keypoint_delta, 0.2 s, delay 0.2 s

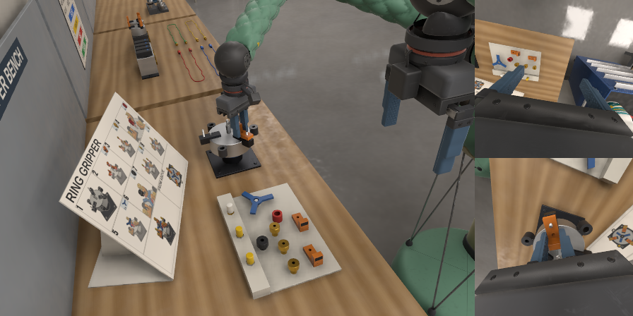R -47 559 857, 0 100 0, -68 0 -73, 22. L 216 311 418, 0 100 0, 24 0 -97, 110. Camera 686, -6 61 79, 99 10 0

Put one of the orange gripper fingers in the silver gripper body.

R500506500485501484515501515 L500500500500500500500500500
